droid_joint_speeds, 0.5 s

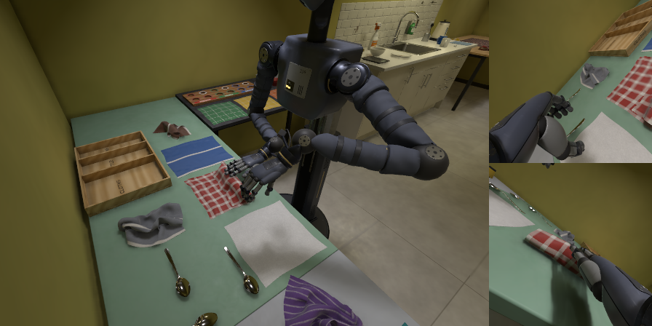R joints 2 19 -72 107 -57 -75 84, 362 -4 -5, 47 0 -88, 88 0 47, 30, tips 56 104 75, 27 144 96, 5 154 102, -18 145 98, -40 122 85. L joints 33 70 -48 130 36 -58 46, 481 251 187, 17 0 -99, -95 27 -16, 60, tips 15 -10 124, 21 -84 126, 4 -84 125, -12 -84 121, -27 -87 109. Torso joints 759. Base. Camera 820 684 732, -44 -66 -61, -84 54 2

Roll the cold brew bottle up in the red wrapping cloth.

[0.00, 0.00, 0.00, -0.03, -0.01, 0.01, 0.02, 0.69, 0.000, 0.000, 0.000, 0.000, -0.002, 0.001, 0.000, 0.000, 0.000, 0.000, 0.000, 0.000, 0.000, 0.000, 0.000, 0.00, 0.00, 0.00, 0.00, 0.00, 0.00, 0.00, 0.38, 0.000, 0.000, 0.000, 0.000, 0.000, 0.000, 0.000, 0.000, 0.000, 0.000, 0.000, 0.000, 0.000, 0.000, 0.000, 0.000, 0.000, 0.000, 0.000]
